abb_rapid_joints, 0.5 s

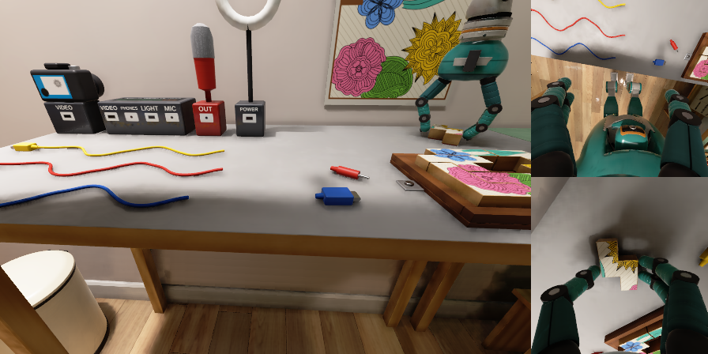R joints 89 76 -56 77 -93 90 -23, 589 -401 806, 0 -1 -100, -71 -70 0, 53, tips 0 -36 146, 12 35 147, -12 35 147. L joints 129 52 -57 115 -64 105 8, 368 49 1020, 0 0 -100, 0 -100 0, 126, tips 0 75 145, 12 -74 147, -12 -74 147. Torso joints 359. Base. Camera 183 -6 910, 89 -6 -45, -7 -100 0
T_ROB_R: MoveAbsJ [89.5,75.6,-55.6,76.5,-92.6,90.4,-23.0], vmax, fine, tool0;
T_ROB_R: g_MoveTo 53.5;
T_ROB_R: Set_thumb [0.0,-35.8,145.8];
T_ROB_R: Set_index [11.5,34.9,147.1];
T_ROB_R: Set_middle [-11.5,34.6,147.2];
T_ROB_L: MoveAbsJ [129.0,52.0,-56.9,115.2,-63.9,105.0,8.3], vmax, fine, tool0;
T_ROB_L: g_MoveTo 126.1;
T_ROB_L: Set_thumb [0.0,75.1,145.4];
T_ROB_L: Set_index [11.5,-74.1,146.5];
T_ROB_L: Set_middle [-11.5,-74.1,146.5];
Set_torso [358.9];
Set_base [0.0,0.0,0.0];

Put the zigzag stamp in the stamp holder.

T_ROB_R: g_MoveTo 31.1;
T_ROB_R: Set_thumb [0.0,-18.4,142.4];
T_ROB_R: Set_index [11.5,20.6,144.8];
T_ROB_R: Set_middle [-11.5,19.4,144.8];
Set_base [0.1,-0.1,0.0];
